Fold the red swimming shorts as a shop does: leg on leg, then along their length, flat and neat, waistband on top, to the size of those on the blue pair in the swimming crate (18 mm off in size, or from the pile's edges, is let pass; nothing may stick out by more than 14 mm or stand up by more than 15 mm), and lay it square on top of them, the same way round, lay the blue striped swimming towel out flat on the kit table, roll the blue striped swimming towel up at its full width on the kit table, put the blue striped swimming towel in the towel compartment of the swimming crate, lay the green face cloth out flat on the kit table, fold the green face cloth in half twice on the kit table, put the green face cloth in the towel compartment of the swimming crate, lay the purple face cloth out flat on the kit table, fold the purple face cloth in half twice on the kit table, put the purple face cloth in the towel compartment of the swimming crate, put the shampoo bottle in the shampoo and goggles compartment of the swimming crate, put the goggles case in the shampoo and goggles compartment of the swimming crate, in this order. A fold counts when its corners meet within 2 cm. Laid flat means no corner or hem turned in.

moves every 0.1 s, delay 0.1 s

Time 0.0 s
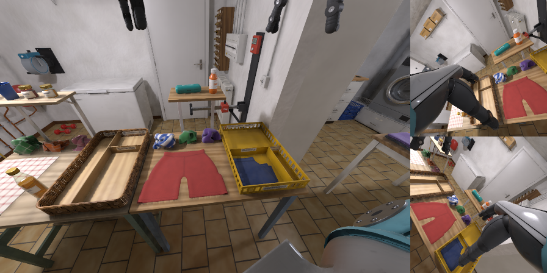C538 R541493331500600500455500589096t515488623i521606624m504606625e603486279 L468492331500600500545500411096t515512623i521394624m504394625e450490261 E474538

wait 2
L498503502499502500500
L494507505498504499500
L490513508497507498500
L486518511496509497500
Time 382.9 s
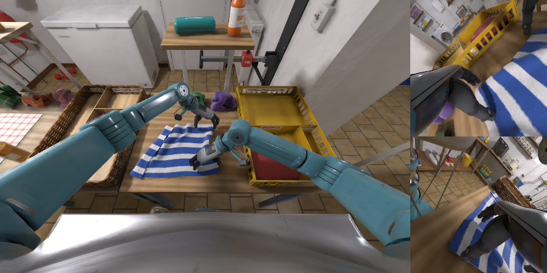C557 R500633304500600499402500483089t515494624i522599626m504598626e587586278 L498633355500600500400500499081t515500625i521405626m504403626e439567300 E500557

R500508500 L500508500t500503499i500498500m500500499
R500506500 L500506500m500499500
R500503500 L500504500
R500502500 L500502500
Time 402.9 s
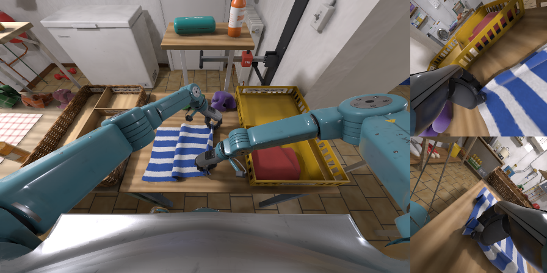C557 R500634301500600500400500500005t515538624i522557625m504558625e588554300 L507636355494600500400494500003t516461623i521443624m504443624e453564300 E500557

L499502500500500509500t501491497i500506498m500502499
L497500500500500509500t500498499i500502500m500499500
L496499501501500508500t499509501i500492501m500492501
L496498501501500506500t499507501i500495501m500496501
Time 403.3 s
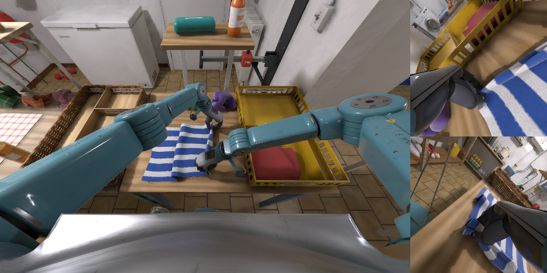C557 R500635301500600500400500500005t515538624i522557625m504558625e588554300 L506636355481598500402481500007t516463623i521442625m504440625e463559299 E500557

L493499500500499501500t499511501i500492501m500493501
L491500499499499495500t500505500i500496500m500498500
L492502499499500491500t500506500i500494500m500494500e469508504
L495502500500500490500t500509500i500490500m500491500e477506502
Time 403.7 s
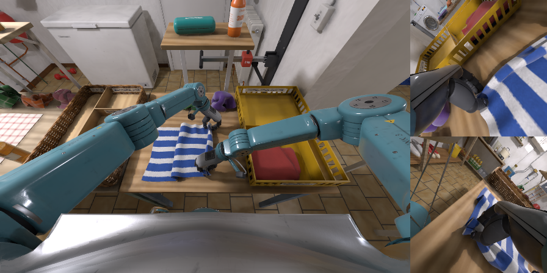C557 R500635300500600500400500500005t515538624i522557625m504557625e588554300 L504636355483599500401483499022t515472624i521435625m504435625e456562301 E500557

L497502500500500490500i500489500e484506500
L498503500500500490500i500490500m500494500
L499503500500500493500i500493500m500497500
hold
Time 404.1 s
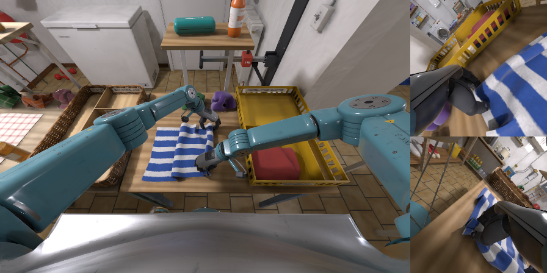C557 R500635300500600500400500500005t515538624i522557625m504557625e588554301 L503637356497600500400497499038t515479624i521424625m504426625e448564301 E500557

Li500501500
Li500504500m500501500
Lt500502501
Li500503500
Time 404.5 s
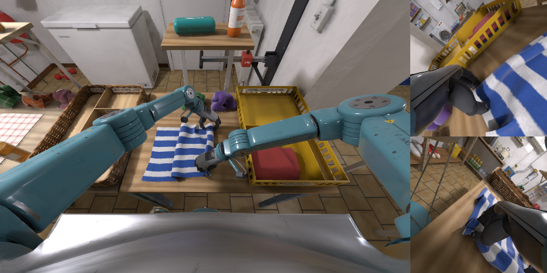C557 R500635300500600500400500500005t515538624i522557625m504557625e588554301 L503637356498600500400498499039t515480624i521424625m504426625e447565301 E500557

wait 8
Lt500502500
hold
hold
hold
hold
Lt500503500
hold
L500502499500501501500t500503501
L500501499500500505500
L501500500500500509500i500499500
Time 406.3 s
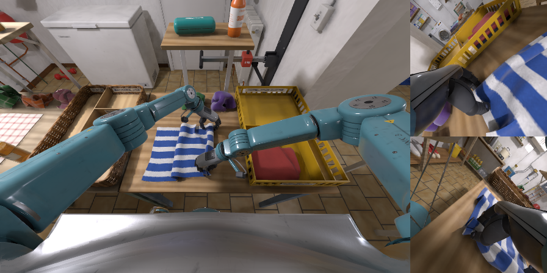C557 R500635300500600500400500500005t515538624i522557625m504557625e588554301 L503637356496600500400496500039t515480624i521426625m504426625e448565301 E500557

L502499500500500511500
L500499500500500509500t500505500i500495500m500495500
L496499500500500505500i500492500m500493500e500494503
L493500499t500502499i500494500m500496500e490497504
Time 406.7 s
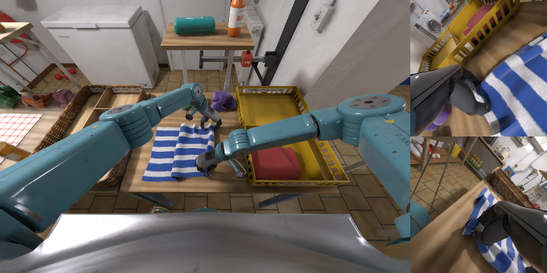C557 R500635300500600500400500500005t515538624i522557625m504557625e588554300 L503636356484599500401484499046t515485625i521424625m504424625e452562301 E500557

L492500499t500505499i500490500m500493500e487500503
L493501499500500498500t500507500i500489500m500491500
L495502499500500494500i500490500m500493500
L497504499500499491500t500504500i500492500
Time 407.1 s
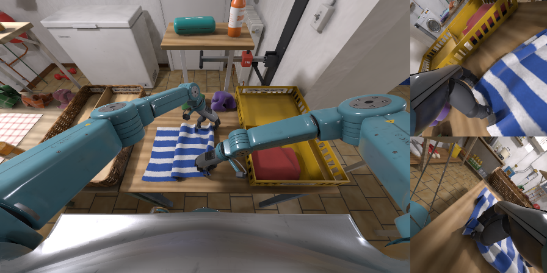C557 R500635300500600500400500500005t515538624i522557625m504557625e588554300 L500635355485599500401485499062t515491625i521413625m504415625e447561302 E500557

L497505500500499490500
L498504500500499491500i500499500m500499500
L499503500i500502500
L500502500500500498500i500505500
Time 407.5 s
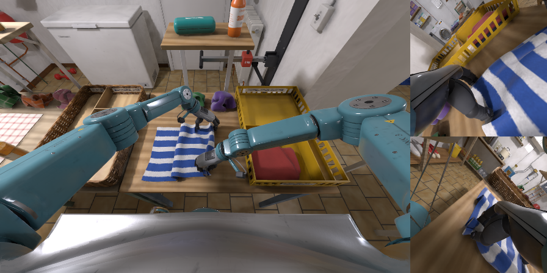C557 R500635300500600500400500500005t515538624i522557625m504557625e588554301 L500637355498600500400498498068t515493624i521407625m504413625e441565301 E500557

L500502500i500505500
hold
hold
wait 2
L498502499t500495500i500506500m500505500
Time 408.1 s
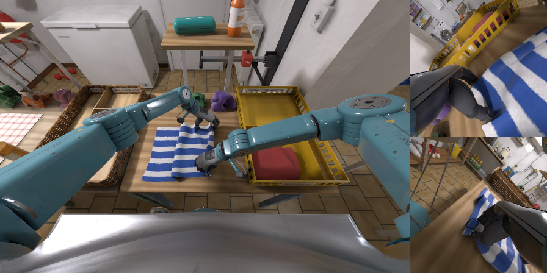C557 R500635300500600500400500500005t515538624i522557625m504557625e588554301 L500637355498600500400498498066t515493624i521413625m504413625e441565301 E500557

L496502499t500492500i500509500m500508500
L495502500t500499500i500503500m500504500
L496502500t501493500i500504500m500501500
L496502500499501500500t501487499i500507499m500503499
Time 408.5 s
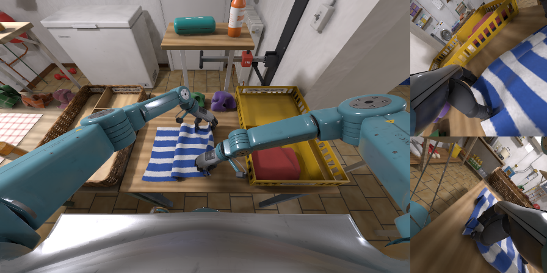C557 R500635300500600500400500500005t515538624i522557625m504557625e588554301 L498637355498600501400498498055t515489624i521419625m504419625e440565301 E500557

L495502499t501483498i500511499m500505499
L496502499t501484498i500509499m500506499
L496502500t501487498i500508499m500507499
L497501500t501490499i500507500m500507500
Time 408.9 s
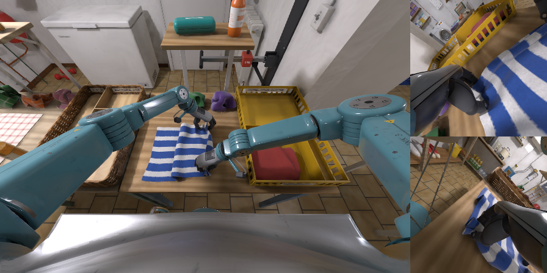C557 R500635300500600500400500500005t515538624i522557625m504557625e588554300 L496637355498600500400498499031t515473623i521430624m504424624e439565301 E500557

L496501499t501493499i500506500m500506500
L496501499500501500500t500494499i500506499m500505500
L496501500t500494499i500506499m500505500
Lt501495499i500505499m500505500
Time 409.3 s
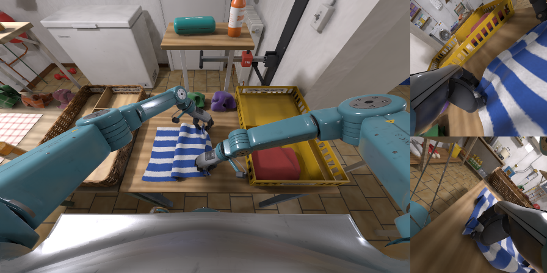C557 R500635300500600500400500500005t515538624i522557625m504557625e588554300 L495637355498600500400498499015t516464621i521437623m504432624e437565301 E500557

Lt501496499i500504499
Lt501495499i500505499m500504499
hold
Lt500495499i499506499m500503500
Lt500494499m500503500
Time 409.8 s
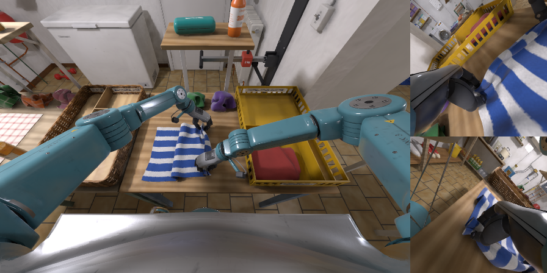C557 R500635300500600500400500500005t515538624i522557625m504557625e588554300 L494637355498600500400498500008t516462621i521440624m504437624e437565301 E500557

hold
Lt501493498i500507498m500503499
Lt501493498i500508498
Lt501492498
Lm500503500
hold
Lt501491497i500509497m500503499
Lm500503499
hold
Lm500503499
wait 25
R498497500 L501496501500500498500
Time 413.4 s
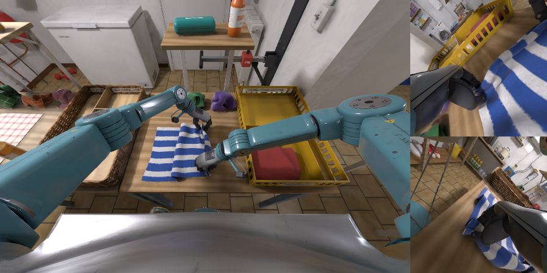C557 R500635300500600500400500500005t515538624i522558625m504557625e588554300 L494637355498600500400498500006t516462622i521440625m504440624e437565301 E500557

R496493501 L501490502500500496500
R496489501 L502485502500500495500
R497487500 L502482502500500494500
R499484500500500501500 L501480501500500495500
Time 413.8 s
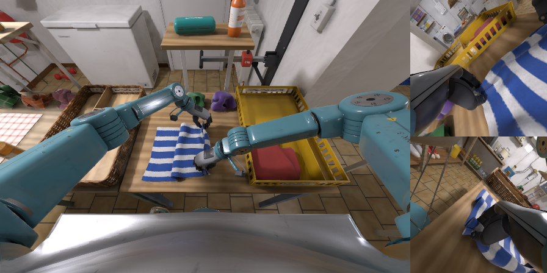C557 R498632300500600500400500500005t515538624i522558625m504557625e588553301 L495632356503600500400503500006t516461622i521440625m504440624e435565301 E500557

R499481500500500502500 L501478501500500495500
R500477500500500503500 L501476500500500496500
R500474500500500503500 L501474499500500496500e485490503
R500472500499500503500 L501471499500500495500
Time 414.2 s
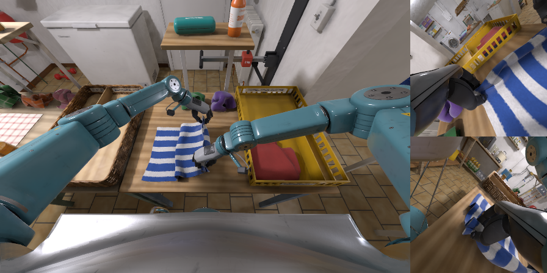C557 R498623301497600500400497500005t515538624i522558625m504557625e590549301 L496623356510600500400510499006t516461622i521440625m504440624e429563301 E500557

R500469500499500503500 L501470500500500495500
R500467499500500503500 L501469500500500496500
R500467499500500503500 L501468500500500496500
R500467499 L501467499499500495500
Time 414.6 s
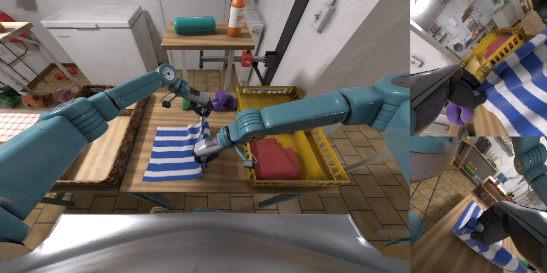C557 R498609300492600500400492500005t515538624i522558625m504557625e594542301 L496609356516599501401516499006t516461622i521440625m504440624e423559302 E500557

R500466499500500502500e505478499 L501467499499500495500
R501466499500500503500e508477497 L503466499500500496500
R503466499500500503500 L504466499500500496500
R505465499500500503500 L506465499500500496500e496485503
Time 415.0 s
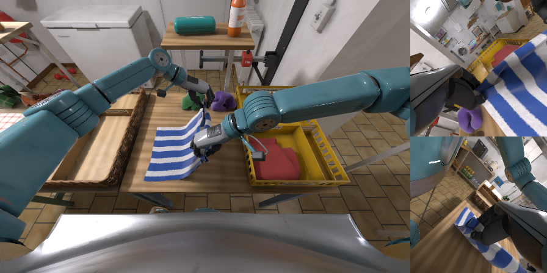C557 R498595300489599500401489500005t515538624i522558625m504557625e597533300 L498595355522598500402522499005t516461622i521440625m504440624e420555303 E500557

R507464499 L507465499500500496500
R509463499499499502500 L508463499500500496500
R510463499499499503500 L510462499499501495500
R512461499500500503500 L512461499500501495500
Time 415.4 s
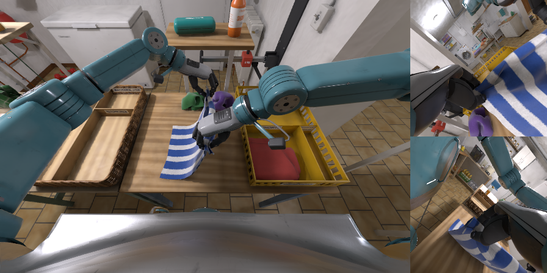C557 R501579300485599500401485499005t515538623i522558625m504557625e602525296 L501580355528596501404528499005t516461622i521440625m504440624e418549304 E500557

R514460499500500502500 L512461499500500496500
R515460498500500502500 L513459498500500496500e505481505
R516459498500500502500 L514459498500500496500
R517458498500500502500m500495498 L515458499500500496500
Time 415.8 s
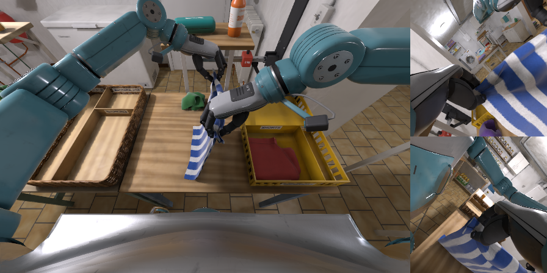C557 R507562299482598500402482500005t515538623i522558625m504558625e609519290 L506562354534594500406534500005t516460622i521440625m504440624e421542306 E500557

R516460498499500502500e513488483 L515460499500500496500
R510475499 L509474499
R503491500
hold
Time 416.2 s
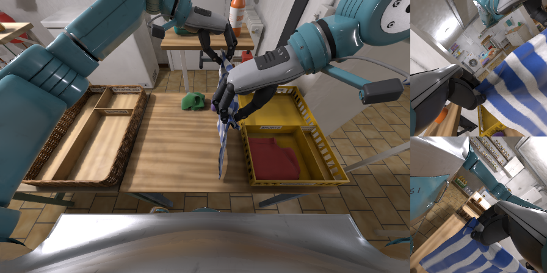C557 R512549298480598500402480500004t515538623i522558625m504557625e615515284 L511549354537593500407537500005t516460622i521440625m504440624e425535308 E500557

hold
hold
hold
R500500500
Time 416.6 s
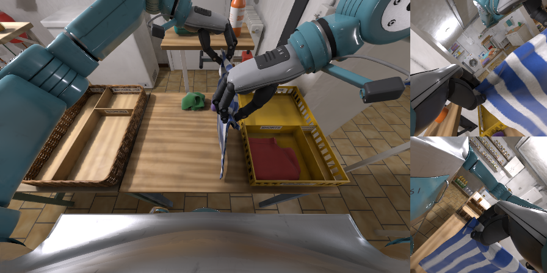C557 R512549298480598500402480500004t515538623i522558625m504557625e615515284 L511549354537593500407537500005t516460622i521440625m504440624e425535308 E500557

hold
R500500500500500501500
hold
hold
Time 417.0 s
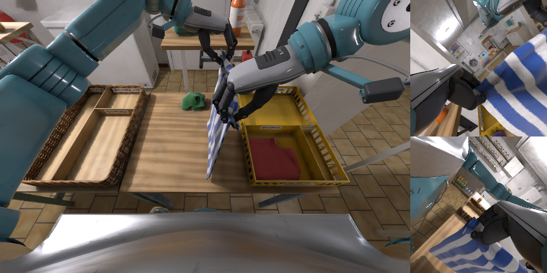C557 R512549298479598500402479500004t515538623i522558625m504557625e615516283 L511549354537593500407537500005t516460622i521440625m504440624e425535308 E500557

hold
hold
hold
hold
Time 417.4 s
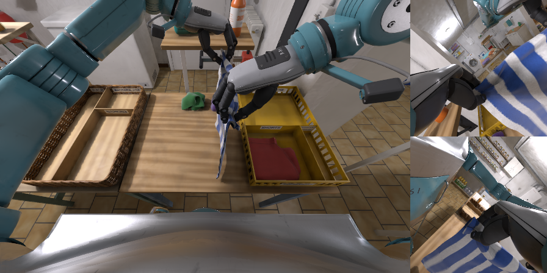C557 R512549298479598500402479500004t515538623i522558625m504557625e615516283 L511549354537593500407537500005t516460622i521440625m504440624e425535308 E500557

hold
hold
hold
hold
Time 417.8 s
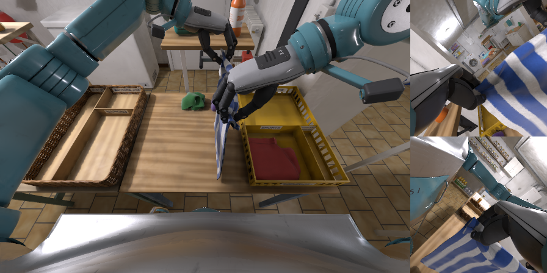C557 R512549298479598500402479500004t515538623i522558625m504557625e615516283 L511549354537593500407537500005t516460622i521440625m504440624e425535308 E500557

hold
hold
hold
hold
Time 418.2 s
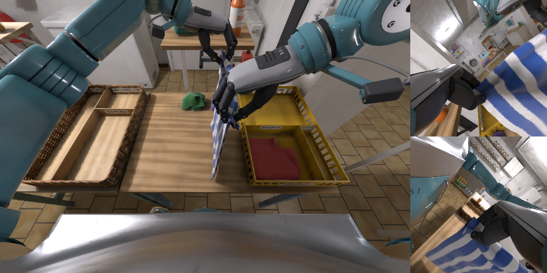C557 R512549298479598500402479500004t515538623i522558625m504557625e615516283 L511549354537593500407537500005t516460622i521440625m504440624e425535308 E500557

hold
hold
hold
hold
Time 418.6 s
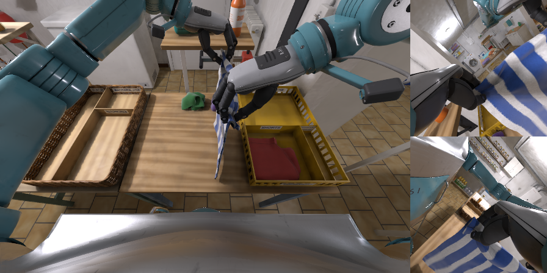C557 R512549298479598500402479500004t515538623i522558625m504557625e615516283 L511549354537593500407537500005t516460622i521440625m504440624e425535308 E500557

hold
hold
hold
hold
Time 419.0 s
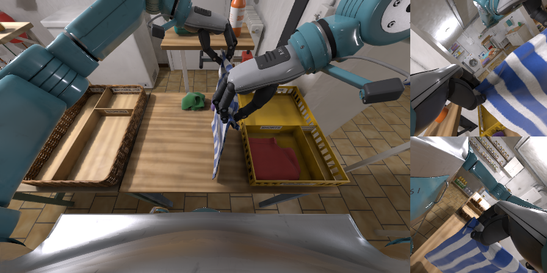C557 R512549298479598500402479500004t515538623i522558625m504557625e615516283 L511549354537593500407537500005t516460622i521440625m504440624e425535308 E500557

hold
hold
hold
hold
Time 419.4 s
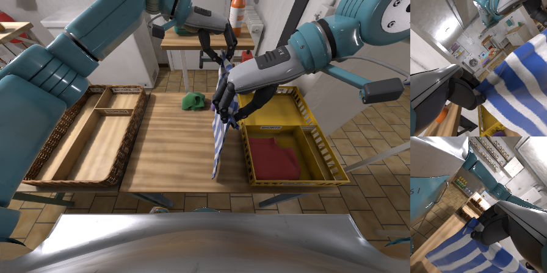C557 R512549298479598500402479500004t515538623i522558625m504557625e615516283 L511549354537593500407537500005t516460622i521440625m504440624e425535308 E500557

hold
hold
hold
hold
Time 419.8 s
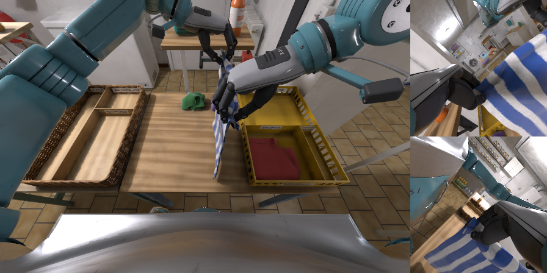C557 R512549298479598500402479500004t515538623i522558625m504557625e615516283 L511549354537593500407537500005t516460622i521440625m504440624e425535308 E500557

hold
hold
hold
hold
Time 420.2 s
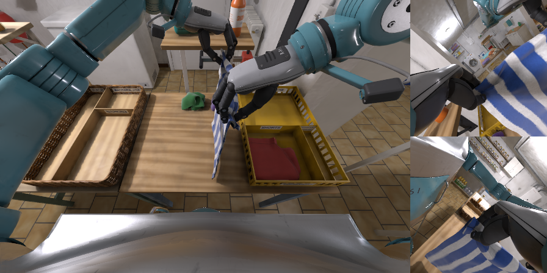C557 R512549298479598500402479500004t515538623i522558625m504557625e615516283 L511549354537593500407537500005t516460622i521440625m504440624e425535308 E500557

hold
hold
hold
hold
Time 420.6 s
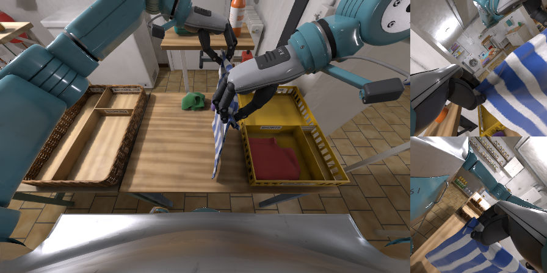C557 R512549298479598500402479500004t515538623i522558625m504557625e615516283 L511549354537593500407537500005t516460622i521440625m504440624e425535308 E500557

hold
hold
hold
hold
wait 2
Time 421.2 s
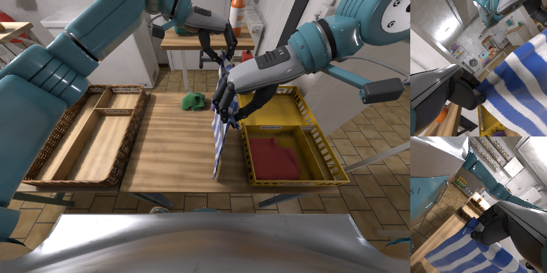C557 R512549298479598500402479500004t515538623i522558625m504557625e615516283 L511549354537593500407537500005t516460622i521440625m504440624e425535308 E500557

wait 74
R497503500 L497503500500500501500
R494507500 L494507501
R490511500 L490510502500500502500
R487513500 L487512501500500503500
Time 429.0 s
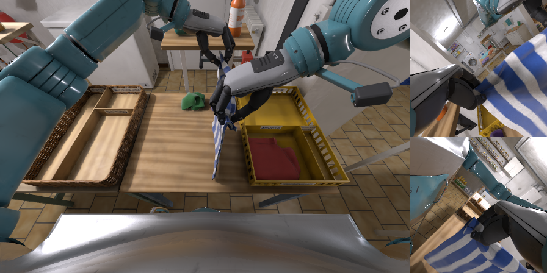C557 R511551299479598500402479500004t515538623i522558625m504557625e614516284 L509551354536593500407536500005t516460622i521440625m504440624e424536307 E500557

R483515500 L484515501500500504500
R479517500 L480517501499500504500
R474520500500500501500 L475520501499500504500
R471522500e476498520 L471522501500500505500
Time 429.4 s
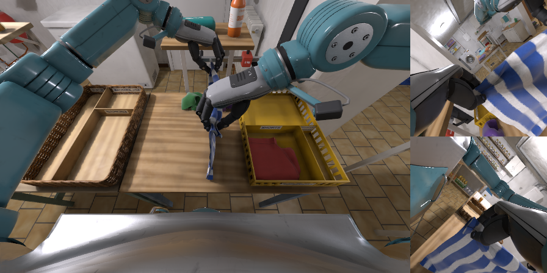C557 R503558299479598499402479500004t515538623i522558625m504557625e609517290 L502558355531595500405531499005t516460622i521440625m504440624e420538306 E500557

R469524500501500501500 L469524501500500505500e480505493
R469524501501500501500 L469524501500500505500
R470526501500500502500 L470525501500500505500
R470527501 L471526501500500506500
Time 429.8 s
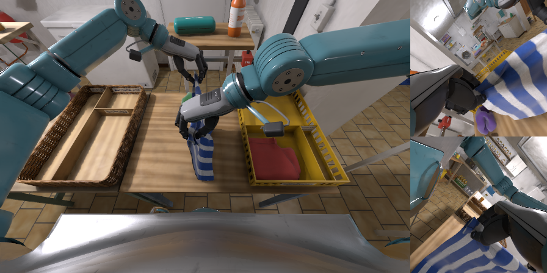C557 R490568299478598500402478499004t515538623i522558625m504557625e597517298 L489568355524597500403524499005t516461622i521440625m504440624e412541303 E500557

R470528500 L471528501500500506500
R470528500501501502500 L471528501500500506500
R469529501 L471530500500500506500
R469530501500500502500 L470530501500500506500i499509497m500503499
